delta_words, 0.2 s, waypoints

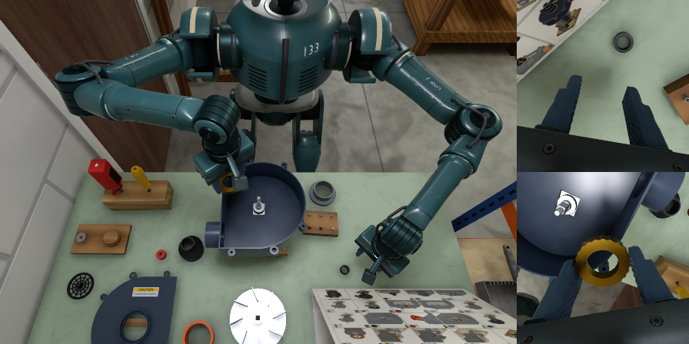R -69 574 307, -1 100 0, -79 0 -61, 51. L 281 781 180, 0 100 0, -62 0 79, 43. Base. Camera 1635, -1 87 50, 100 1 0

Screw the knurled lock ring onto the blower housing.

R right 40 down 11 near 5 ccw 8 close 12 L right 0
